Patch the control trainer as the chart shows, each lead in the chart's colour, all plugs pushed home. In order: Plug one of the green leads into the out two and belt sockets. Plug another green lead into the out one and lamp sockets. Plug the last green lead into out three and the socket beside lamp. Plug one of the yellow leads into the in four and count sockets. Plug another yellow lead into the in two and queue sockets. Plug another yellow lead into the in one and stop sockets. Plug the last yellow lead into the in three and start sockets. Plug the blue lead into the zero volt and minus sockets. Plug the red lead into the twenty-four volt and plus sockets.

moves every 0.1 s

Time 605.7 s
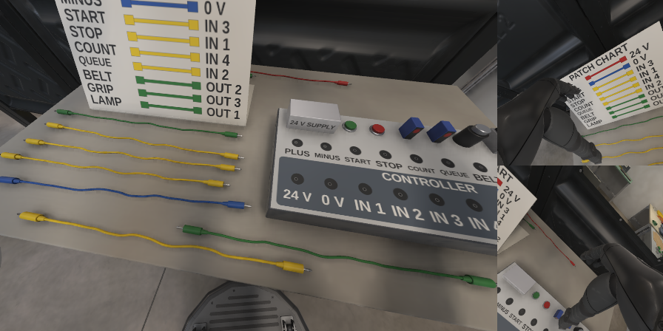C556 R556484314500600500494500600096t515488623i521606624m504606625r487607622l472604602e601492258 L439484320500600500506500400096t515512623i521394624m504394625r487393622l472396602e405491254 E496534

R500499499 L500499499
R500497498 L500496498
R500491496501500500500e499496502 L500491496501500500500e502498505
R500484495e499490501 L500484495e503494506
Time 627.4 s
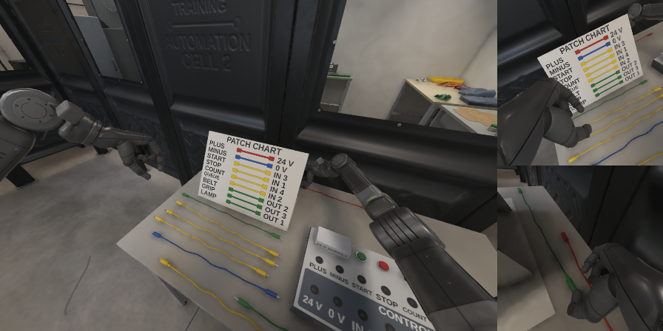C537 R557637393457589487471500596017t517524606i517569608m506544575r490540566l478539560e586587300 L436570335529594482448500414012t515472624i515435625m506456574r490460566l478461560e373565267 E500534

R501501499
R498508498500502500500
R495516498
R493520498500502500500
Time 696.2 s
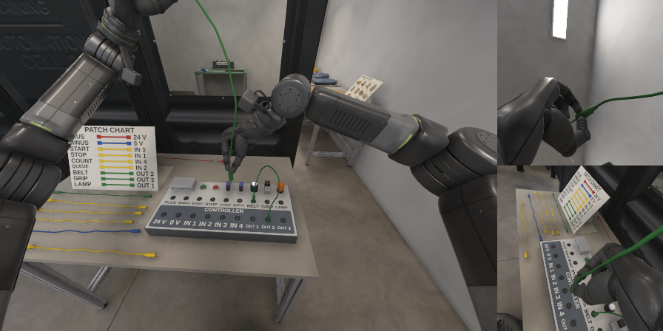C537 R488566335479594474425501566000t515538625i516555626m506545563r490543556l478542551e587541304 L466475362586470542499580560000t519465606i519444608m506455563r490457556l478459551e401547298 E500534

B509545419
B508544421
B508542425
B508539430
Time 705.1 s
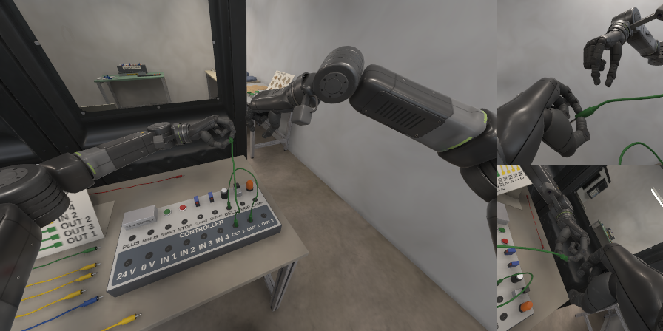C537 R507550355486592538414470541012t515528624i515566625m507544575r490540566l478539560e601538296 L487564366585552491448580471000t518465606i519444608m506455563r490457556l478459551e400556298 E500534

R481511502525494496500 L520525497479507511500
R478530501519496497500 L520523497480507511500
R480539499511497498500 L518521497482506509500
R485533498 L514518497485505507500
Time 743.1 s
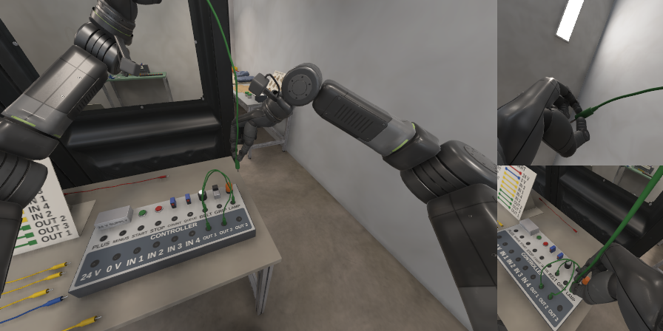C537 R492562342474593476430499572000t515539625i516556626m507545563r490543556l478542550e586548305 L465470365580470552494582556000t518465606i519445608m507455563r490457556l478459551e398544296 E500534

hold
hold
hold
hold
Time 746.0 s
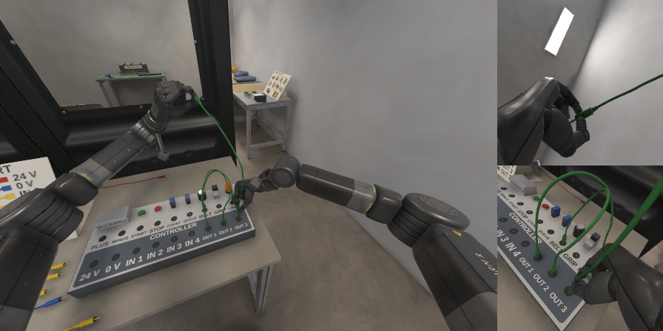C537 R492616343475594476430499571000t515539625i516556626m507545563r490543556l478542550e592576301 L464530370587473542492576565000t518465606i519445608m507455563r490457556l478459551e399569296 E500534

hold
hold
R500501499500500502500
R500503499501500503500
R500505499
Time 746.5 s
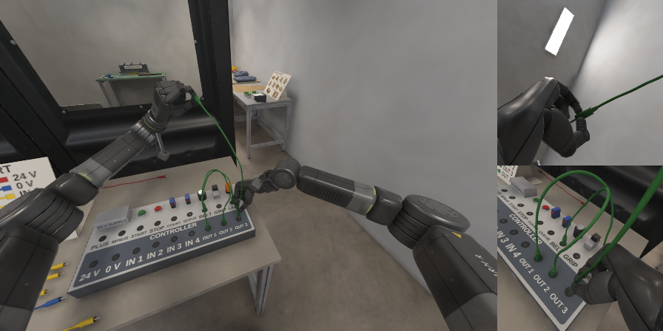C537 R492617343473593476430497571000t515539625i516556626m507545563r490543556l478542550e592577301 L464530370587473542492576565000t518465606i519445608m507455563r490457556l478459551e399569296 E500534

R500505499
R500505499
R501505499
R501505499
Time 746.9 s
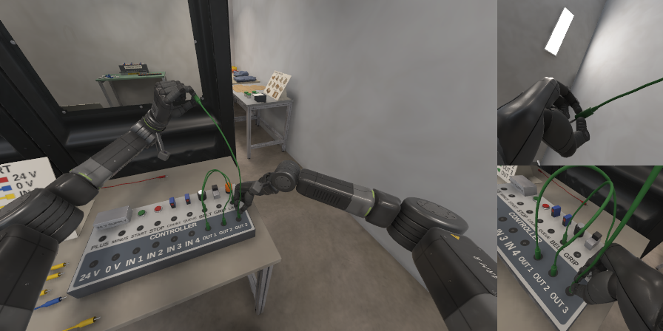C537 R492620343473593477430497571000t515539625i516556626m507545563r490543556l478542550e592579300 L464530370587473542492576565000t518465606i519445608m507455563r490457556l478459551e399569296 E500534

R501506499
hold
hold
hold
R501505498t501514495i502486495
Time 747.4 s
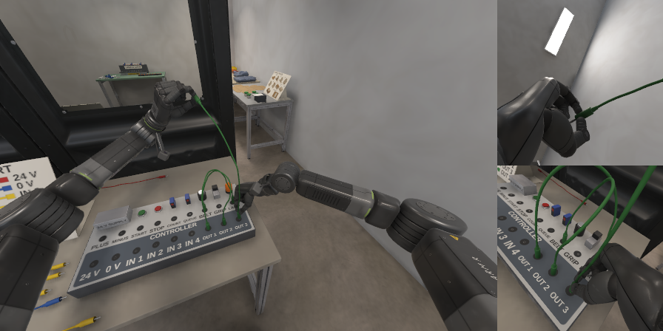C537 R492621343472593477430497571000t515539625i516556626m507545563r490543556l478542550e592579300 L464530370587473542492576565000t518465606i519445608m507455563r490457556l478459551e399569296 E500534

R502507498t501515494
R502510498i503485494e501501499
R502510498
R502512498
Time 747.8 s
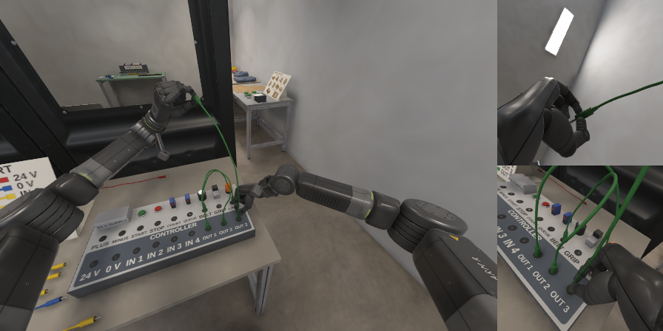C537 R492622343472593477430496571000t516540624i517556626m507545563r490543556l478542550e592579300 L464530370587473542492575565000t518465606i519445608m507455563r490457556l478459551e399569296 E500534

R502513498
R502514498
R502513498
hold
hold
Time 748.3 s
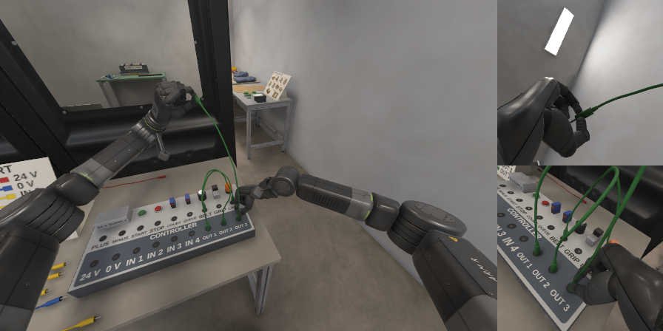C537 R492624343471593477430496571000t516540624i517556626m507545563r490543556l478542550e592580300 L464530370587473542492576565000t518465606i519445608m507455563r490457556l478459551e399569296 E500534

L500499500
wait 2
R501505498499502498500t500513495i501487495m500500501r500499501l500499501
R500500499499504499500t500503498i500496498m500500503r500498503l500500503
R500499499500505499500t499492500i498506500m500497507r500499505l501497506
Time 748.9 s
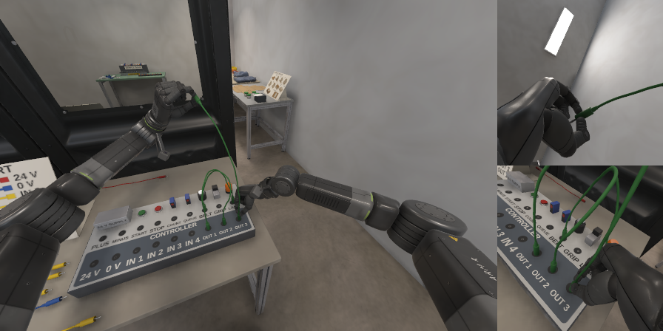C537 R492623343472593477431497573000t515539624i517556625m507545564r490542557l478542551e592580300 L464530370587473542492576565000t518465606i519445608m507455563r490457556l478459551e400569296 E500534

R501497499500504499500t500489500i498510500m500497508r500498506l501497508 L501499499499500501500
R505485503500499499500t500489500i498511500m500499507r500499504l501498506 L502503498493501502500
R509469507500495500500i499507500m500501504r500500502 L504509498487502504500
R511453510t500498500i500502500m500500502r500500502 L505514498481503506500
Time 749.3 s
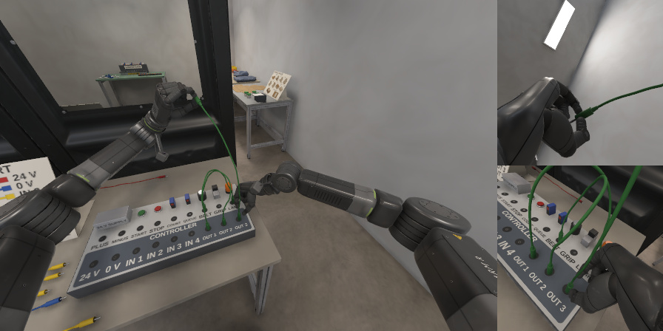C537 R493620344472593477432498574010t515529624i515565625m507543572r490541562l479539559e593577300 L464531370588477542492579561000t518465606i519445608m507455563r490457556l478459551e397569294 E500534

R510444509500497500500m500500502r500500502 L506516499479503507500
R510439509502498500500r500500502e503470505 L507516499478503508500
R512440509505496500500r500500502e504470503 L507517499478503508500
R516442511512493500500e507474500 L507517499477504508500
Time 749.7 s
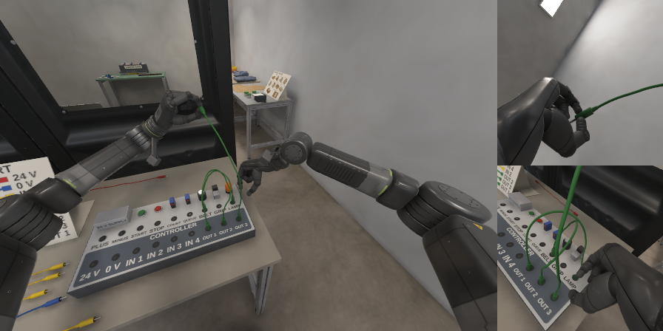C537 R497597348473594479429495570012t515528624i515566625m507543574r490541565l479539559e594567302 L467539370591500542485593534000t518465606i519445608m507455563r490457556l478459551e392568290 E500534

R519446513518490500500r500499501e509480497 L507517499477503507500
R518453514523487500500e510485496 L509519498477503507500
R515459513525485500500 L509519498478503507500
R507463510526485500500 L509520497478504508500
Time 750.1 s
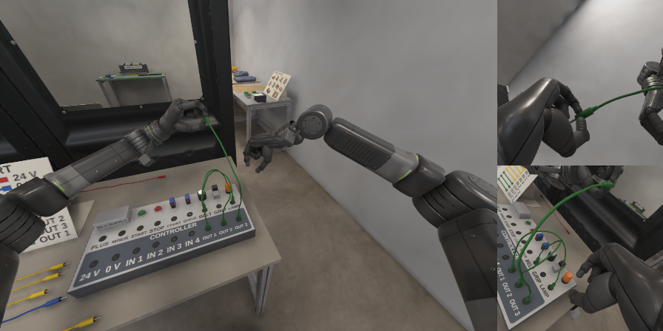C537 R504578355475597501419478554012t515528624i515566625m507543574r490540566l479539559e598560300 L470547370592520534477597505000t518465606i519445608m507455563r490457556l478459551e388565288 E500534

R498462507526485500500 L508519497478504508500
R488463503526485500500 L509520496478504508500
R482464500526484500500 L509521495478503507500
R477466499526484500500 L510522495478503507500
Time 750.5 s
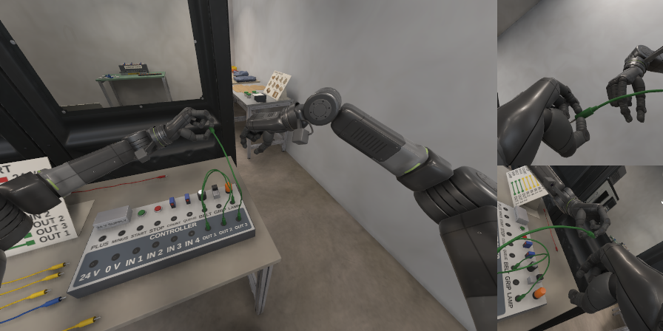C537 R500564358471591529410464525012t515528624i515566625m507543574r490540566l479539559e597558301 L473556368590537521467592478000t518465606i519445608m507455563r490457556l478459551e387560287 E500534

R474470498526485500500 L510522495478503508500
R469484496525486500500 L511523494477504508500
R467502494521488500500e486508506 L511524494477504508500e505482505
R472518494513492500500 L512525493477504508500e509483508
